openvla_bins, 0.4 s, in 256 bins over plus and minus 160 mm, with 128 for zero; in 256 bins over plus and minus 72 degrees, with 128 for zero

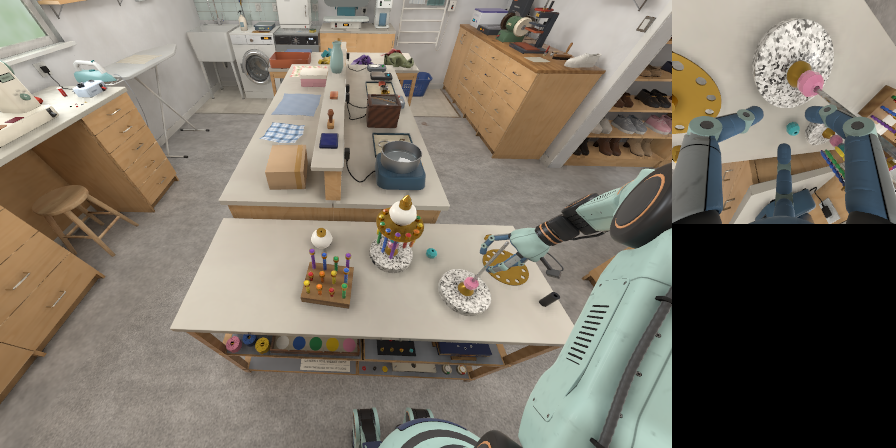R 478 115 722, -42 55 72, -89 -39 -23, 55, tips 0 -35 146, 30 18 146, -30 18 147. Base. Camera 742, 0 -66 -75

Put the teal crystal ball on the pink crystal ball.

95 95 181 127 132 125 99 128 128 128 128 128 128 128 128 128 128 128 128
